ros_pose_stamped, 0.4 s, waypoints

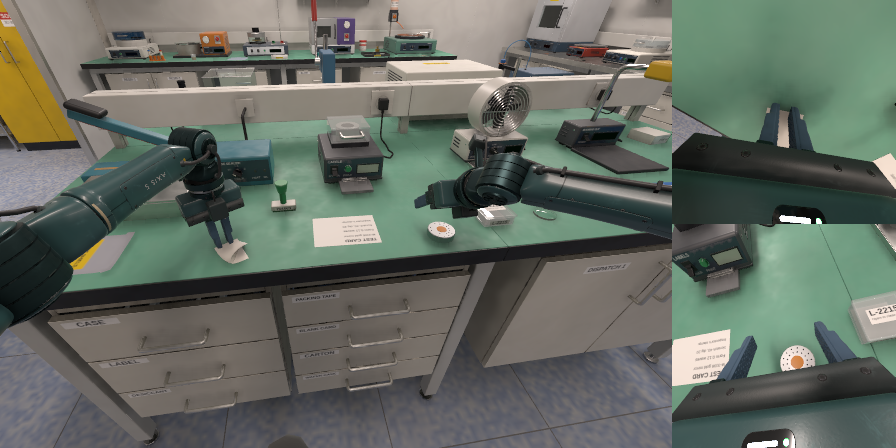R 615 -311 925, 75 0 -66, 0 -100 0, 81. L 628 160 863, -1 -2 -100, 50 -86 1, 14. Head -8 37. Camera 113 -13 1268, 79 -11 -60, -14 -99 0
right_pose: {position: {x: 0.6151, y: -0.3108, z: 0.9253}, orientation: {x: 0.910, y: 0.000, z: 0.414, w: 0.000}}
right_gripper: {position: 0.0814}
left_pose: {position: {x: 0.6280, y: 0.1597, z: 0.8632}, orientation: {x: 0.965, y: 0.260, z: -0.005, w: 0.007}}
left_gripper: {position: 0.0139}
head: {pan: -0.142, tilt: 0.645}

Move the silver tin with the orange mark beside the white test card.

right_pose: {position: {x: 0.5859, y: -0.3150, z: 0.9242}, orientation: {x: 0.911, y: -0.001, z: 0.413, w: 0.001}}
left_pose: {position: {x: 0.6291, y: 0.1615, z: 0.8531}, orientation: {x: 0.966, y: 0.260, z: -0.003, w: 0.007}}
